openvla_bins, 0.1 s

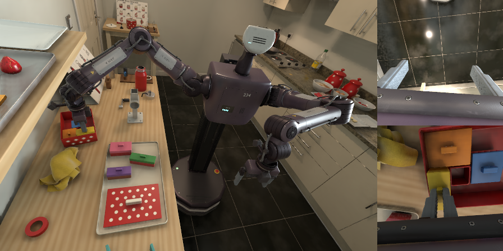R -505 13 852, -16 73 66, -45 -65 61, 9. L 250 231 712, -17 73 66, 99 11 13, 110. Base. Camera 739, 17 -73 -66

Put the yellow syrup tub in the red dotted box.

127 131 131 128 128 128 0 128 128 128 128 128 128 255 128 128 128
